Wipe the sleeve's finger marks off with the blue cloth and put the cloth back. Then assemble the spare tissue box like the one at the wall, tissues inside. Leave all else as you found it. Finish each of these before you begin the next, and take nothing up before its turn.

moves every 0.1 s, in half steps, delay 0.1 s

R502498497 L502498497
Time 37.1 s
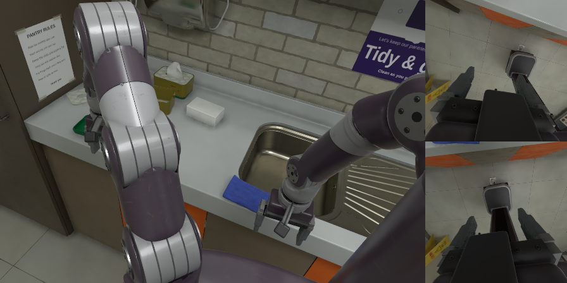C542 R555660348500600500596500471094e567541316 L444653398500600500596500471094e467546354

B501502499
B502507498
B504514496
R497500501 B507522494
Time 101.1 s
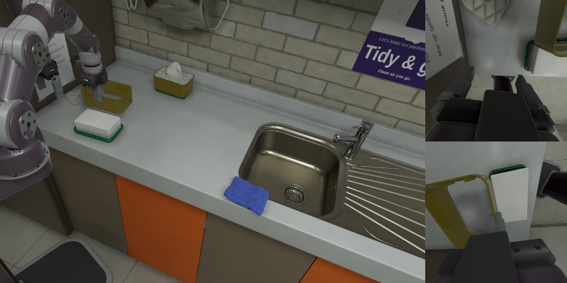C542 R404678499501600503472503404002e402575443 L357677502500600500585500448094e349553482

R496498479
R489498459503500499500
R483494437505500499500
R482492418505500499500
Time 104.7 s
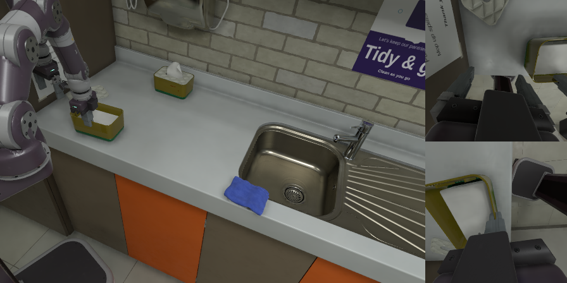C542 R399691475500600503471503404002e399572439 L358677501500600500585500448094e349553482

R501498498 L503498506500502500460
R502500497 L507498516500506500460
R502502497 L513498537500510500460
R499502497500500500516 L518498561500514500460
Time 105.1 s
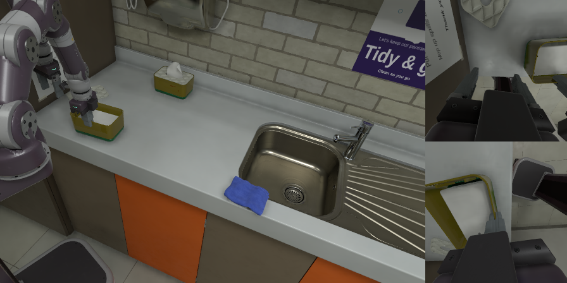C542 R399691475500600503471503404002e399573439 L358677503500600500584500446061e349553482

R499500497 L523502577500518500460
L525506586502520501478
R501490498 L527506587502522501500
R499478497 L528506585503522499500
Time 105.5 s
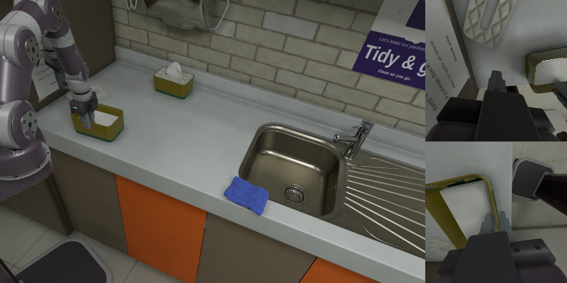C542 R399692475500600503471503404018e399573439 L363677519500600500577500436000e351558489

R500462496 L527508582503520499500
R500452496 L528510580503520499500
R502458497 L525514574501520498500
R500472496 L519518564501516498500
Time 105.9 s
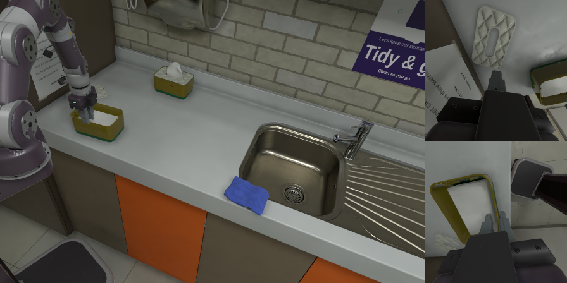C542 R399685475500600503471503404018e399567436 L369680538500600500566500425000e353568497

R499486497 L512516544502510501500
L508510523502506501500
L505504507503504499500
hold
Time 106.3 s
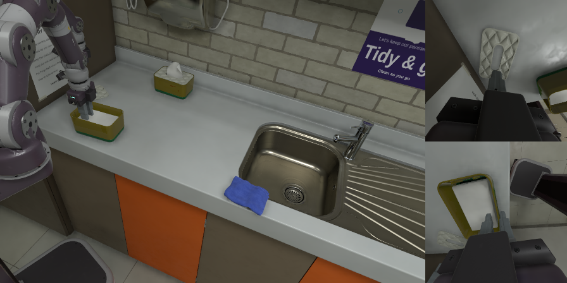C542 R399681475500600503471503404018e399565435 L372683548499600499559500419000e355576503

hold
hold
L501512498
L502530497
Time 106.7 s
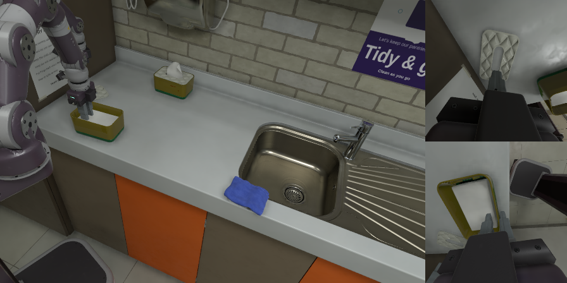C542 R399681474500600503471503404018e399565435 L372684549500600500558500419000e355576503

L505552496
L507570495
L506576494
L502568497
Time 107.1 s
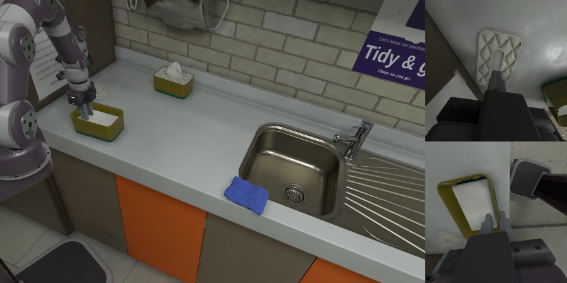C542 R399681475500600503471503404018e399565435 L373695548500600500558500419000e356585505

L499552497
L499536497
L500520496
L499508495500500500540
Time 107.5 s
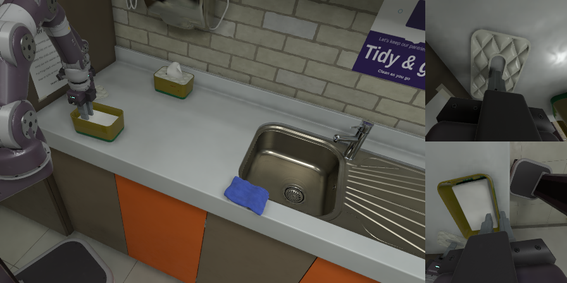C542 R399681475500600503471503404018e399565435 L373707548500600500558500419000e357595507

L498500496500500500540
L498498496502500501538
hold
hold
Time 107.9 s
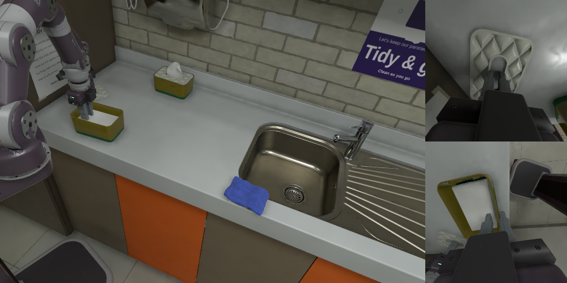C542 R399681474500600503471503404018e399565435 L373708548499600500558501419013e357596507

hold
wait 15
R502498497500498500500
R510494487500492500500 L502492497
R519490474500484500500 L502480497
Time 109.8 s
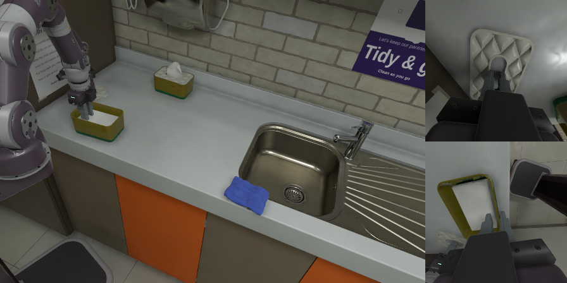C542 R400681474500600503472503404018e399565435 L373708548500600500558500419013e357596507

R537486455500468500500 L504460493501502498500
R554482438498454499500 L505442487501504498500
R562484432498446499500 L513428477500510500500
R565488427498442499500 L522424469499518502500
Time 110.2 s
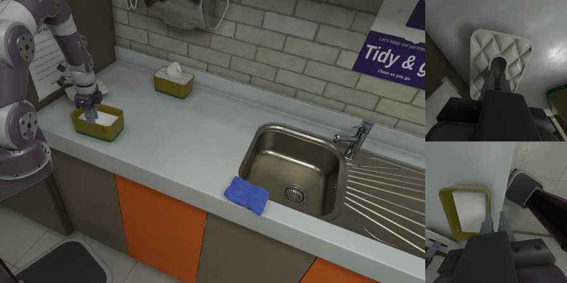C542 R408678465500600502499502400018e404560430 L374699546500600501556500417013e357589506

R568492426499440497500e546478476 L533432454499526502500e509468484
R570496425498438496500 L539442439500534500500
R573498424497438498500 L540454426500540500500
R571498423497440498500 L542466418498542499500
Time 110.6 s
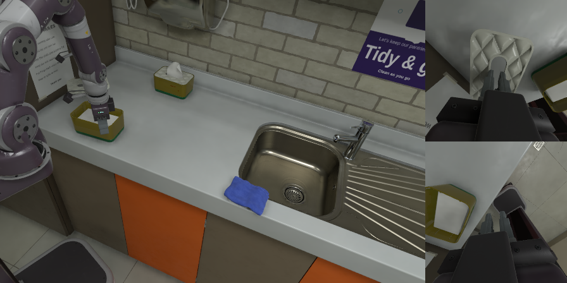C542 R423677449500600502543502410018e414555424 L381686536500600501537501407013e360576498

R568494429498442499500 L543480416497544501500
R561494433498448499500 L542488418499544502500
R546496452497462498500 L547494418498546499500
R528496467497474498500 L551496419498546499500
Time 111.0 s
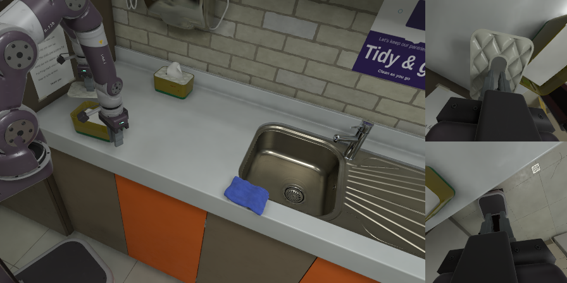C542 R437676435499600501574502433018e424553416 L390682519500600501506501400013e366568488

R513498485 L546500423498542499500
R503498495 L540502431498538499500
L527502449498528499500
R498498499501500498500 L516500468500516500500
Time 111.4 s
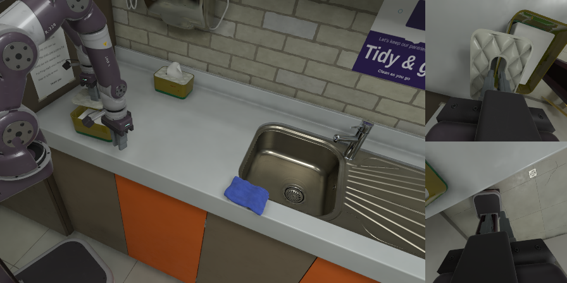C542 R439676432499600500580500439018e427552414 L399682503500600501476501403013e373565479

L507498483500508500500
hold
hold
hold
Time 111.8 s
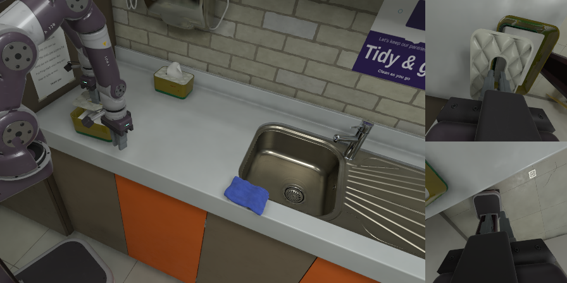C542 R439676432500600500580500440018e427552414 L401682501500600501471501404013e374565476

hold
hold
L497498501
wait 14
L503496483501500498500
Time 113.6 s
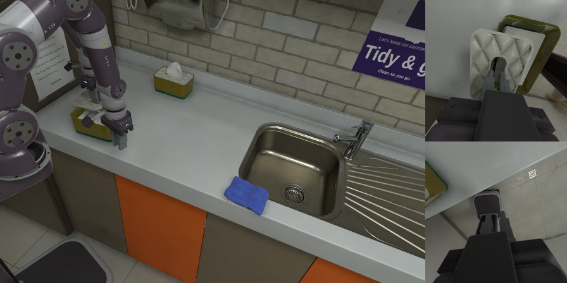C542 R439676432500600500580500439018e427552414 L401682501500600501471501404013e374565477

L505494466505500499500
L509494448508500498500
L510498439511502497500
L507504456511502497500
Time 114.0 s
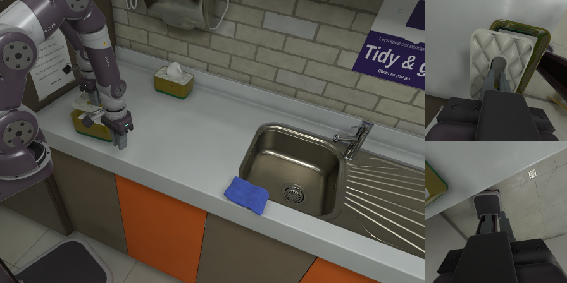C542 R439676432500600500580500439018e427552414 L402682495501600504471504404013e375563472

L504508477508500498500
L502512492504500498500
L499514497501500498500
L498510496
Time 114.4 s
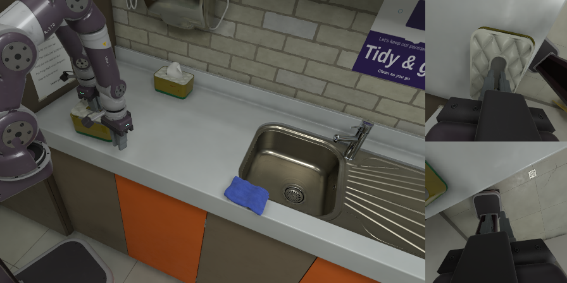C542 R439676432500600500580500439018e427552414 L404684489503599510471511405013e377563467

L495504493
L494502490
L496502491496500502500
L496504495492500502500
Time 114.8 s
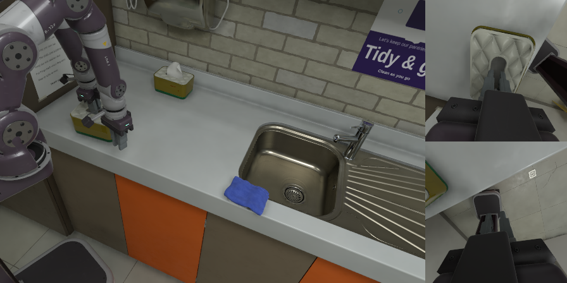C542 R439676432500600500580500439018e427552414 L403685488503599510471511405013e377564467

L497506498487500502500
L498508499487500502500
L500506500489500503500
L498506499494500503500
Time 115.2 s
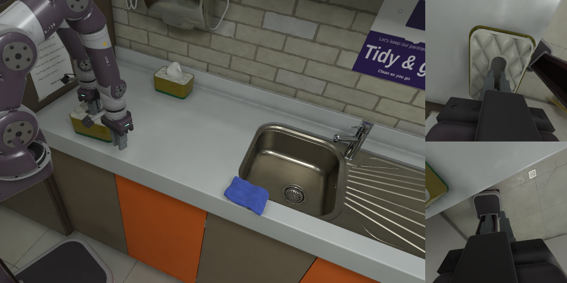C542 R439676432500600500580500439018e427552414 L403687487501600503471503404013e379566470

L497508498497500501500
L497512498498500499500
L498514499
L498514499
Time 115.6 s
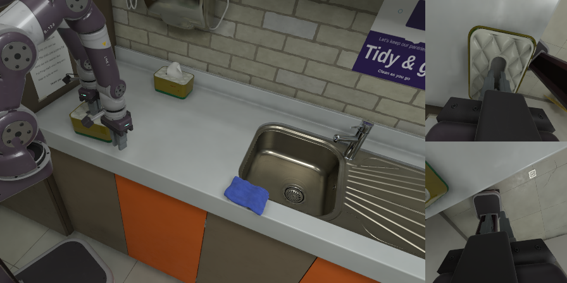C542 R439676432500600500580500439018e427552414 L403688487500600500471500404013e379567471

L497514498
L498510496
L498506496
L497500498
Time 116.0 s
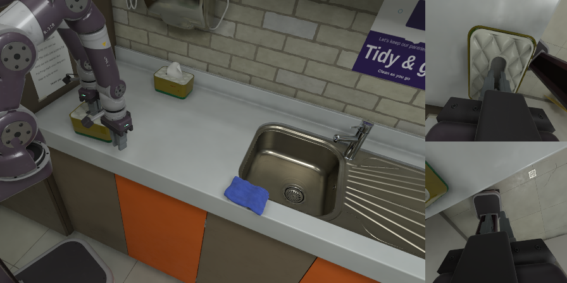C542 R439676432500600500580500439018e427552414 L403688487500600500471500404013e380567471

L495494497
L497492498
L499492497
hold
